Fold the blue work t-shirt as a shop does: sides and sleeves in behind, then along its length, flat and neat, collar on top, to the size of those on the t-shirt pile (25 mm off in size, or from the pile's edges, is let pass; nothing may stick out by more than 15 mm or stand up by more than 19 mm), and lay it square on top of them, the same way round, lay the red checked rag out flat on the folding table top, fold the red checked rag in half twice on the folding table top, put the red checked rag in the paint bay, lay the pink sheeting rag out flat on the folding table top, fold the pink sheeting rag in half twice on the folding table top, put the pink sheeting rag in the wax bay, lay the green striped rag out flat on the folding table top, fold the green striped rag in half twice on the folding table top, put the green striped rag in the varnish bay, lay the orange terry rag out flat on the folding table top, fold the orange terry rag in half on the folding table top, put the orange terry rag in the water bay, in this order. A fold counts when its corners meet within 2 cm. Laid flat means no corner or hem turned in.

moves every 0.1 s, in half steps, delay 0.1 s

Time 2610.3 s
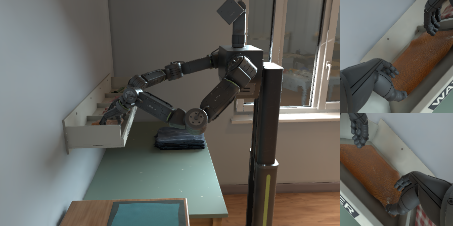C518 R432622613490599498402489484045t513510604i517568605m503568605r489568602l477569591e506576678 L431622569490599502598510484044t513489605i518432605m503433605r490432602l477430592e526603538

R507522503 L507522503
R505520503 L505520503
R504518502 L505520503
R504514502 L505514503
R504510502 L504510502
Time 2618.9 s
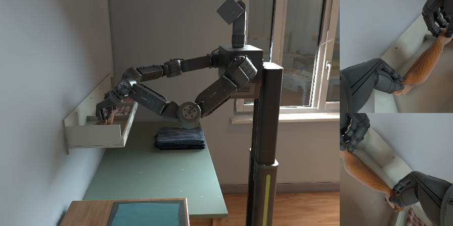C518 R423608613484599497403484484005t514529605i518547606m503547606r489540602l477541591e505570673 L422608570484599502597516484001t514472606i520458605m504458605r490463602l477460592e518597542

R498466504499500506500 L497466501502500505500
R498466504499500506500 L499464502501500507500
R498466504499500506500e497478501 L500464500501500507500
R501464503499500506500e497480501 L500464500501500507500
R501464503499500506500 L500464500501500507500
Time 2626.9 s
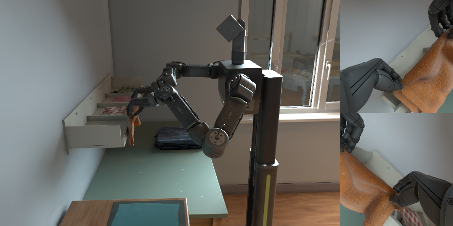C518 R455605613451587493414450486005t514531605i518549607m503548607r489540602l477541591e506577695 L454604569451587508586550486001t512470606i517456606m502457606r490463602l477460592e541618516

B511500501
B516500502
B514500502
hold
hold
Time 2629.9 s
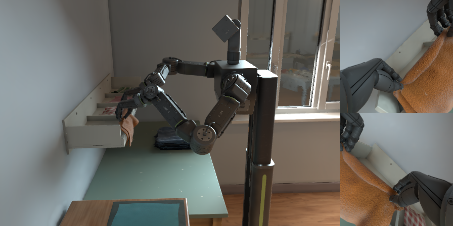C518 R442608613462592494409462485005t514531605i518548606m503548607r489540602l477541591e500570693 L442608569462593506591538486001t512470606i517456606m502457606r490463602l477460592e529614519

R473508505502500490500 L472508503498500490500e475478506
R471508504502500492500 L472506503498500490500e474478508
R471506504500500491500 L474506503499500493500e476480509
R471506504500500491500 L472504503499500493500
R471506504 L472504503499500493500
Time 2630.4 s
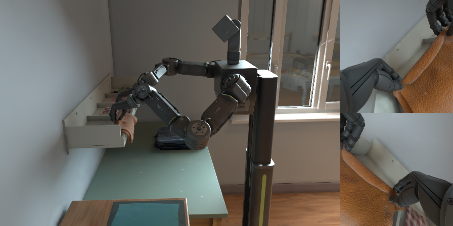C518 R436610613469595495406469485005t514530605i518548606m503548607r489540602l477541591e500571690 L436610569469595505594532485001t512470606i517456606m502458606r490463602l477460592e524609520

R472506503501500494500 L472504503499500493500
R472506503 L472506503498500495500
R472506503500500496500 L472506503498500495500
R474506503500500496500 L471508504
R474506503502500496500 L472508503499500497500
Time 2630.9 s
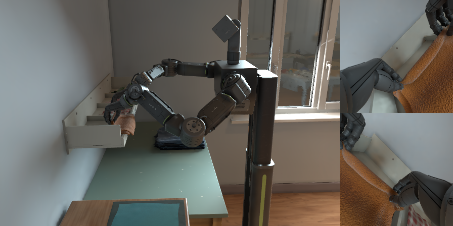C518 R430612613473596495405473484005t514530605i518548606m503548606r489540602l477541591e499572687 L429612569473596504595527485001t512470606i517456606m502458606r490463602l477460592e520608524

R474508503502500496500 L472508503499500497500
R474508503 L473508501
R474508503499502497500 L473508501499500497500
R472510503 L474508503
R471510504 L474508503499500497500
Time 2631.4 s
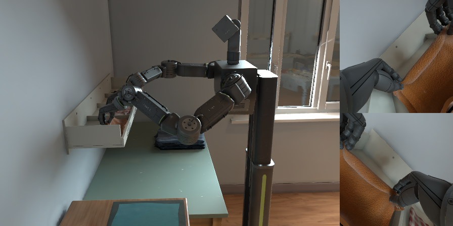C518 R424614613476597496404475485005t514530605i518548606m503547606r489540602l477541591e498574683 L423614569475597504596525485001t513470606i517456606m502458606r490463602l477460592e516607528

R476508504500500500500 L476510504
R481506502 L480508504
R486504502 L486506502
R490504502500500500500 L490504502
hold
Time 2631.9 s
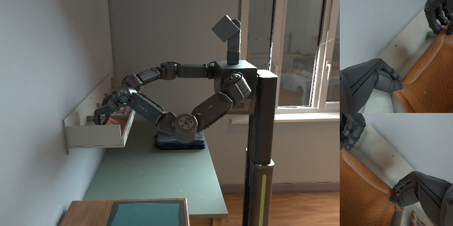C518 R419616613476597496404476485005t514530605i518548606m503547606r489540602l477541591e498575680 L418616569477597504596524484001t512470606i517456606m502458606r490464602l477460592e514607531

hold
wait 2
R501498503 L501498503
L498498504
R496502505501500498500 L494500504
R491504505 L489502504
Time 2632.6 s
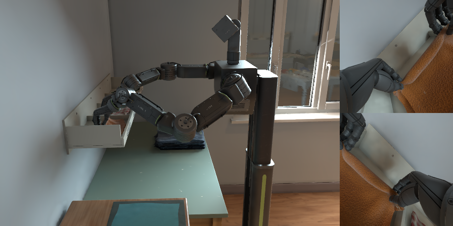C518 R418616613476597496404476485005t514530605i518548606m503547606r489540602l477541591e498575679 L417616569476597504596524484001t512471606i517456606m502458606r490464602l477460592e513607532

R486508507 L484504506
R484510506 L481506507501498498500
R484510506 L480508506
R484512506499500497500 L480508506
R482512505 L480510506498500499500
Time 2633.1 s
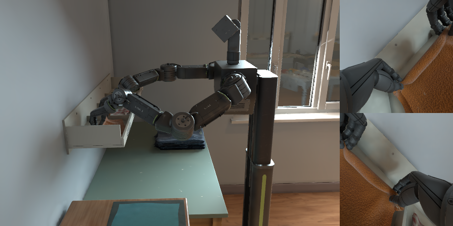C518 R414619614478597496404478484005t514530605i518548606m503547606r489540602l477541591e498577676 L413618570478597504596523485001t512471606i517456606m502458606r490464602l477460592e511606535

R482512505 L480510506498500499500
R481514502 L480510504
R481514502500500500500 L481510502
R481514502501500498500 L483512503499500497500
R483512503 L483512503
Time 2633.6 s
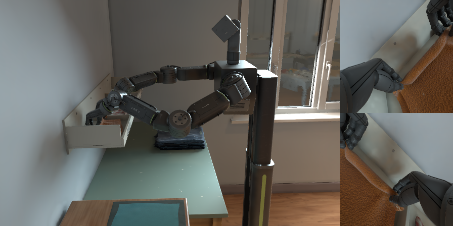C518 R410621614479598496404479484005t514530605i518548606m503547606r489540602l477541591e498579670 L408621570479598503596522485001t512471606i517456606m502458606r490464602l477460592e508605539

R485512504 L485512504
R487510505 L488510503
R492508503500500500500 L490508502
R496504503 L494506504
R499502502
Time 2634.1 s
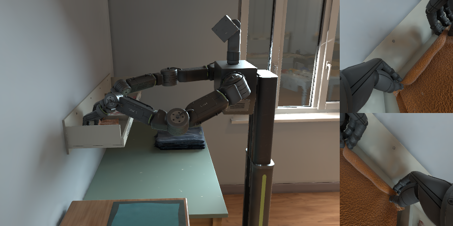C518 R406624614480598497403480484005t514530605i518548606m503547606r489540602l477541591e499581664 L405623570479598503597521485001t512471606i517456606m502458606r490464602l477460592e507604542

hold
hold
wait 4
R506498505
hold
R506498505
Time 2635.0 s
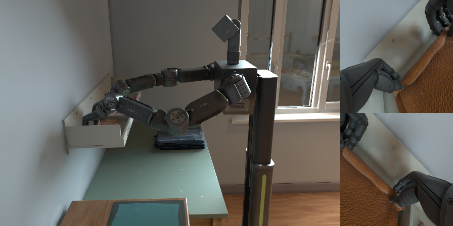C518 R406624614480598497403480484005t514530605i518548606m503547606r489540602l477541591e499581664 L405624570479598503597521485001t512471606i517456606m502458606r490464602l477460592e506604542

hold
hold
Rt502524490r500499500 L502498501
Rt501516494i499492497m501496498r500504501l498504501 Lt502482493i500508497m501500499r499495501l498495501
Rt499500498i499504499m500506499r499514501l497513502 Lt501498498i501492501m501490500r498485501l497483502
Rt499490499i499512499m500513499r499518501l499518501 Lt500510499i500485500m500483501r499478501l499478500
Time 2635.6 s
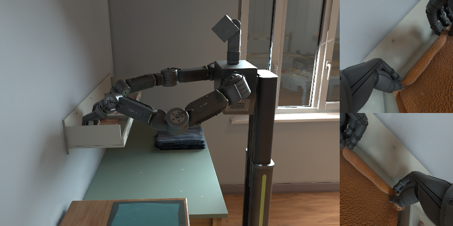C518 R406624614480598497403480484009t513529604i518550606m503551606r489548603l475549593e499581664 L405624570479598503597521485005t513470605i518452607m503452606r489455602l475451594e506604542

Rt499488500i500513499m500512499r500518500l501518499 Lt500513499i499484499m501487499r500484500l501484499
Rt499487500i500511499m500509499r501509499 Lt499514499i499487498m501489499r501492499l502490498
Rt500494500i500504500m500503500r501504499l501505499 Lt500506500i500495499m501496499r500494500
Rt500499500 Lm500498500l501498499
hold
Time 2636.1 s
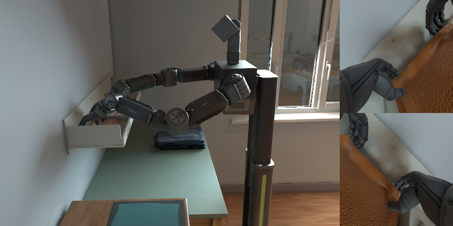C518 R406624614480598497403480484032t513517604i518562605m503561605r489561603l477563592e499581664 L405624570479598503597521485032t513483604i517439605m504439605r489440602l477437592e506604542

Ri500499500 Lt500499500r500499500
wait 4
R503496504 L503496504
R501492503499500502500 L501492503
R498488504498500504500 L496488503501500503500
R496482503499500506500 L493484501500500504500
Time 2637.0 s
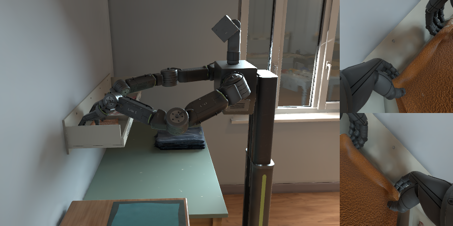C518 R405623614479598497404479484030t513518605i518561605m503561605r489561603l477563592e499581664 L404623570479598503597521485031t513482604i518439605m504439605r489439602l477437591e506603543

R498476504499500506500 L495478502499500506500
R501470503499500506500 L496472503499500506500
R504466502499500506500 L501468503501500507500
R506466501499500506500 L504466502501500507500
R505466503499500506500 L505466503
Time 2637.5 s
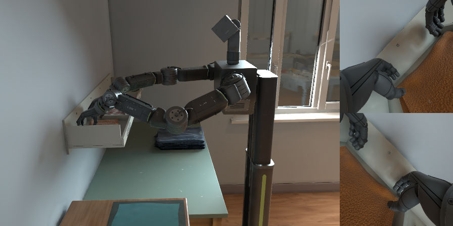C518 R404617614475597496405474484030t513518605i518561605m503561605r489561603l477563592e499579665 L403617570474597504595526485031t513482604i518439605m504439605r489439602l477437591e506602542

R505466503 L505464503500500504500
R510466502498500504500 L507466503500500504500
R514466502498500504500 L510466502
R518468504 L515468500501500503500
R520468505500500504500e499480522 L518468500501500503500
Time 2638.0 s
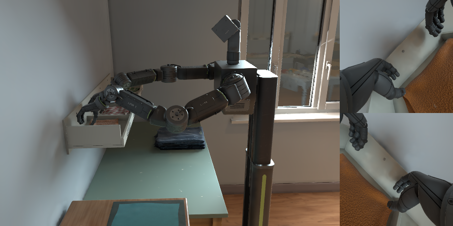C518 R406611614472596495405472485030t513518605i518561605m503561605r489561603l477563592e498576669 L404610570472596504595528485031t513482604i518439605m504439605r489439602l477437591e506601541

R522470504 L522470499
R524472505 L525472498501500503500
R527476504499500502500 L527474499
R529476505 L529476500
R531478504 L530478501499500502500
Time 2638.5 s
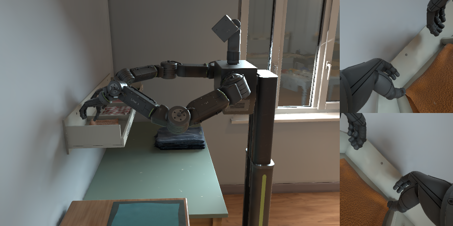C518 R410605615470595496406470485030t513518605i518561605m503561605r489561603l477563592e498572675 L409605570470595504594530485031t513482604i518439605m504439605r489439602l477437591e508601537

R531478504 L531478499
R530480503 L530482501
R527484504 L527484499
R522488501 L522488501e507494486
R516492503 L515490500e502492490
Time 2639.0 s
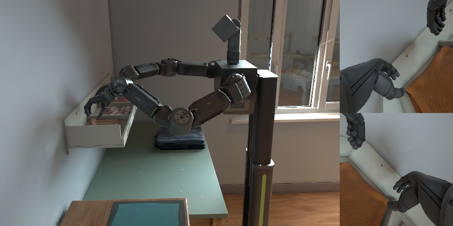C518 R415602615470595495406470485030t513518605i518561605m503561605r489561603l477563592e498570679 L414602569470595504594530485031t513482604i518439605m504439605r489439602l477437591e510601534

Le500494496
hold
hold
R504498502
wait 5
R502498501
hold
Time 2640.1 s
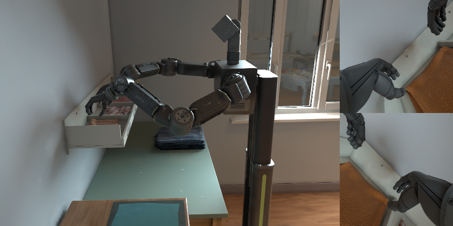C518 R415602615470595495406470485030t513518605i518561605m503561605r489561603l477563592e498570680 L414602569470595504594530485031t513482604i518439605m504439605r489439602l477437591e510601533

hold
hold
R506500501497500501500t500497500i500503500m500503500r500503500l500503500 L505500504500502500500t500503500i500497500m500497500r500497500l500497500
R512504497497498501500t500491500i500508500m500508500r500509500l500508500 L506500505497502501500t500509500i500492500m500491500r500491500l500491500
R517506492493498501500t500486500i500513500m500514500r500514500l500513499 L506504505495504502500t500514500i500486500m500486500r500486500l500486500
R522508486491496500500t500488500i500512500r500512500l500511499 L508506506491506500500t500512500r500488500
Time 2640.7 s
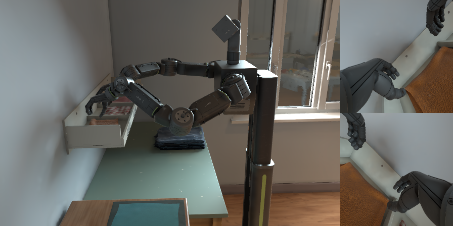C518 R416602614470595494406469485040t513513605i518566605m503566605r489566603l477568592e498570680 L415602569470595504594530484040t513487605i518434605m503434605r489434602l477431592e510601533

R526512481488494501500t500492500 L508512506488508501500m500493500
R530514479484492501500e500512515 L510516507485508500500
R529518476481492502500l500501500 L510520507482508500500
R527520475479492501500 L510524507480510500500
R525524474478492501500 L513526506480510500500
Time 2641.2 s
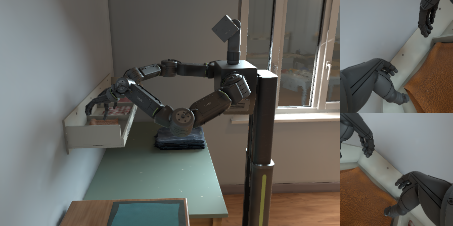C518 R421606608470594482407467484060t512503605i518576605m503575605r489576603l477578591e499573684 L416606570470595495593528476060t513497605i518425605m503424605r489424602l477423591e511601532

R523526473477490502500 L514530504478512499500
R522530473474490503500 L513532500474512499500
R519532474471488504500 L513534495472514498500
R516534475469488505500 L515536492470514497500
R513534477469488505500 L515538492473514496500
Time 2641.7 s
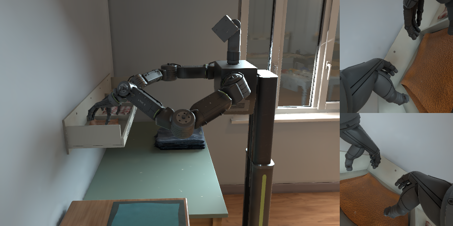C518 R425611603470589465409462483060t512503605i518576605m503575605r489576603l477578591e499582687 L418612569470594482591523464060t513497605i518425605m503424605r489424602l477423591e512603531

R511536481474492503500 L515540492478510496500
R510538487481494502500 L512540493484508497500
R508538493 L510538493
R507534494495498502500 L508536497
R504526497e503514495 L505526498
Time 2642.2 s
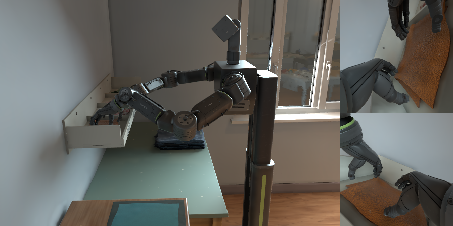C518 R426619598470582451410458485060t512503605i518576605m503575605r489576603l477578591e500591688 L420620567470591472588515456060t513497605i518425605m503424605r489424602l477423591e514605529

R504518497 L504520500
hold
R504504502
hold
hold
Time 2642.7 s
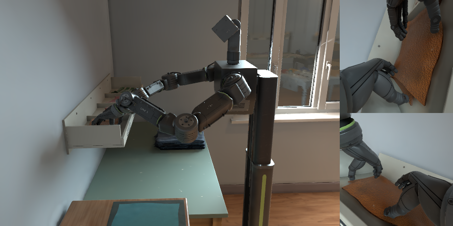C518 R426622598470582451411458485060t512503605i518576605m503575605r489576603l477578591e500592687 L420624567470591472588515456060t513497605i518425605m503424605r489424602l477423591e515606529

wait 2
R502500501 L502500501
R501502498 L500502500
R501506498 L500504500
R501508498 L500504500
R501508498 L500506500
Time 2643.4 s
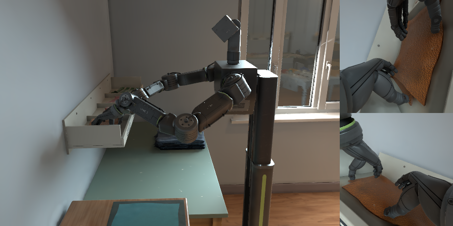C518 R426623597470582451411458485060t512503605i518576605m503575605r489576603l477578591e500593687 L420625567470591472588515456060t513497605i518425605m503424605r489424602l477423591e515606529

L501504498
R502502501
L503500499
L502500501
hold
hold
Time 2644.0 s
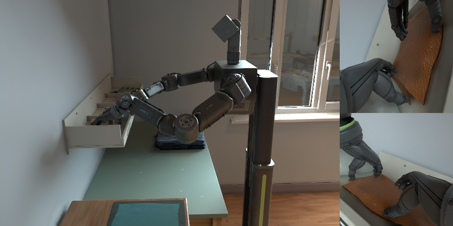C518 R426624597470582451411458485060t513503605i518576605m503575605r489576603l477578591e500593686 L419625566470591472588515456060t513497605i518425605m503424605r489424602l477423591e515607529

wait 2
R504500502
R504502502
R504504502
R502504501
R502504501
Rt500500499
hold
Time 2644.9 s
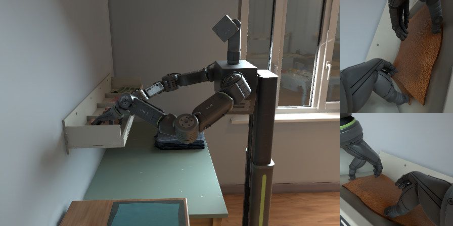C518 R426624597470582451411458485059t513504604i518576605m503575605r489576603l477578591e500594686 L420625566470591472588515456060t513497605i518425605m503424605r489424602l477423591e515607529

hold
Rt499499500
Rt499498500
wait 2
Rt499498501
R501502503 L504500502
Rt498497501 L504502502
Rt498497500 L502504501
L502504501
L502504501
Rt498496499
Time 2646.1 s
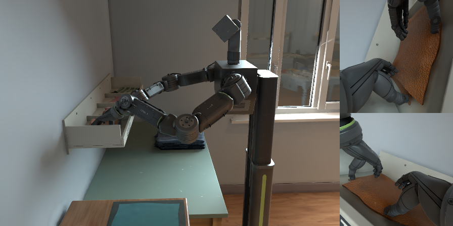C518 R426624597470582451411458485059t513504605i518576605m503575605r489576603l477578591e500594686 L420626566470591472588515456060t513497605i518425605m503424605r489424602l477423591e515607529

Rt497496499 L502502501
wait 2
Rt497495499
Lt501501500
hold
Rt496495499
L504502502
L505502503
L507502503
L510500502
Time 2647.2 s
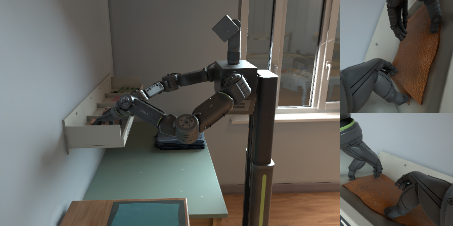C518 R426624597470582451411458485059t513503604i518576605m503575605r489576603l477578591e500594686 L420626566471591472588515456059t511496604i518425605m503424605r489424602l477423591e515607529

Rt496495500 L512500503t502502500
L514500504t503502500
L513500506
L513500506t504503500
Rt496494499 L513502506
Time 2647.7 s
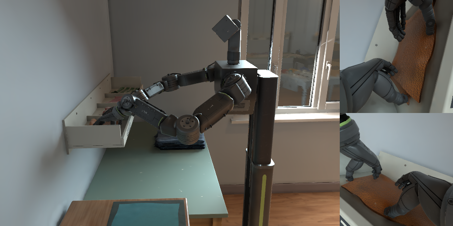C518 R426624597470582451411458485059t513504605i518576605m503575605r489576603l477578591e500594686 L422626567470591472588515456059t511496604i518425605m503424605r489424602l477423591e516608528

L513502506
L513500506t504502500
R503502504 L513500506
L513502506
L513502506t504502500
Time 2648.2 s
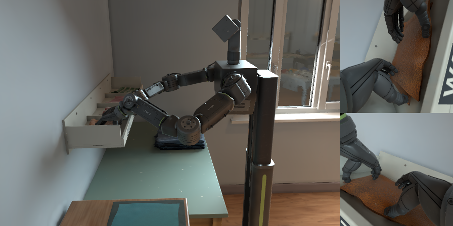C518 R426624597470582451411458485059t513503605i518576605m503575605r489576603l477578591e500594686 L424626568470591472588515456060t512497604i518425605m503424605r489424602l477423591e517608527

L511502505
L508500506
L506500505
Lt505502500
hold
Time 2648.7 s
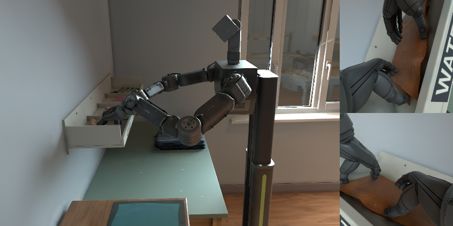C518 R426624597470582451411458485060t513503605i518576605m503575605r489576603l477578591e500594686 L425626568470591472588515456060t512497604i518425605m503424605r489424602l477423591e518608527

Rt496494498
hold
hold
R501498503 L502498501
R501494503t497496499 L502492501
R501484503t497497500 L503484499
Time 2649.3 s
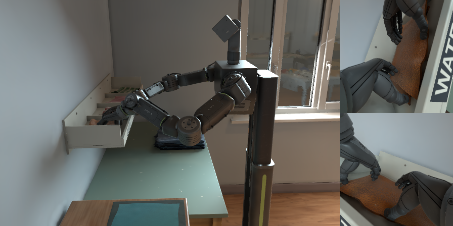C518 R426624597470582451411458485062t512501603i518576605m503575605r489576603l477578591e500594686 L425626568471591472588515456060t513498604i518425605m503424605r489424602l477423591e518608527

R503476504t498499500 L501476498
R502466505503502499500t500502500 L499466497502498501500t500501500
R502460510505502498500t502503501 L498460499504496502500t497499500
R499458517512506497500t503503501 L497460501510492502500t496499500
R497462525517508497500 L495464502516490503500
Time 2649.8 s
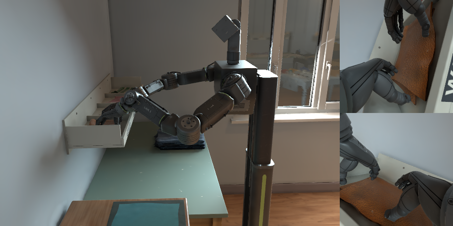C518 R425618598470583453410459485061t511502604i518576605m503575605r489576603l477578591e500589687 L425620568471592473589516458061t514498604i518425605m503424605r489424602l477423591e516606527

R495466531521510497500 L495468502520488505500
R494470532524510496500 L494472504522486506500
R495472535526510497500e497452496 L495472506522486504500t500499500
R496474538526510497500 L495470506522488504500
R495474540525510498500 L494470508522488504500
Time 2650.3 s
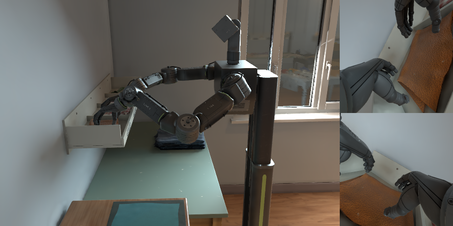C518 R424613604469590468408463485060t512503604i518576605m503575605r489576603l477578591e499580687 L423615568470594484592524468060t513498604i518425605m503424605r489424602l477423591e516606528

R495476540524510500500 L494470508524490505500
R497480540524510500500 L493474510524490505500
R498482541523508502500 L493476510524490505500
R500486538522508501500 L495478511521492503500
R502488534517506501500 L497480512518494504500
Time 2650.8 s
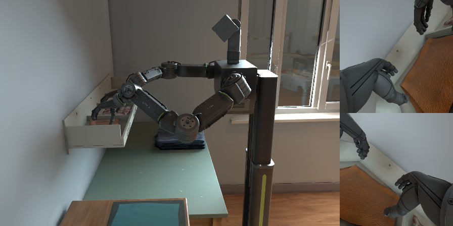C518 R422609613468594486407466485060t513503604i518576605m503575605r489576603l477578591e499574688 L421610570468595498593531480060t513497604i518425605m503424605r489424602l477423591e515606529

R501494527513506501500 L498484510514496504500
R501496521510504502500 L500490509510496502500
hold
hold
L502498501502500501500
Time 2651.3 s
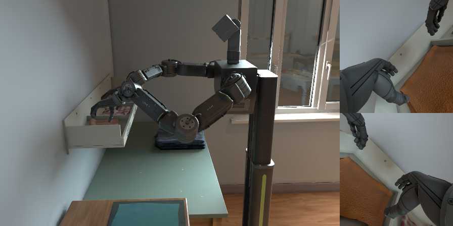C518 R422608617466594495407466485060t513503604i518576605m503575605r489576603l477578591e499573688 L420607572467594504593534485060t513497604i518425605m503424605r489424602l477423591e515607530

hold
R504498502
L504498502
L503498504498502499500t500497500i500502500m500501500r500502500l500502501
L505498504496504498500t500490500i500506500m500503500
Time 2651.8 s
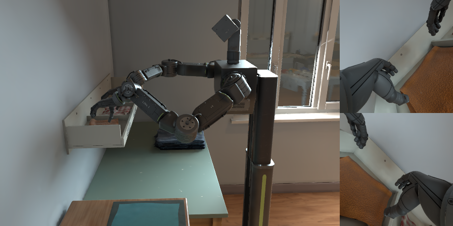C518 R422608617466594495407466485060t513503604i518576605m503575605r489576603l477578591e499573688 L420607572466594505593534485059t513497604i518425605m503425605r489424602l477423591e515607530

L506498505493508497500t500496500i500503500m500501500
L508498506489512495500t499500500i500500501m500502500
L511500505485518491500t500504500i500498500
L512500508481522489500
L512500508479526488500t500501500
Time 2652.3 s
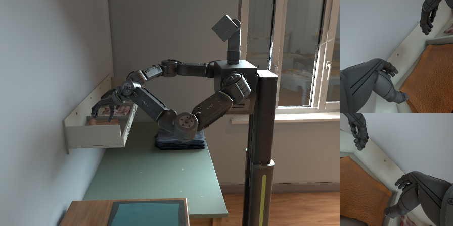C518 R422608617466594495407466485060t513503604i518576605m503575605r489576603l477578591e499573688 L422608573472596499592527472055t513494604i518427605m503427605r489426602l477425592e514605530

L511500510479528488500e486472502
L512500508479530488500e486464496
Re499496497 L514500509479530488500e488458492
L514500507481532489500e491456491
L515500505483532490500e492460494
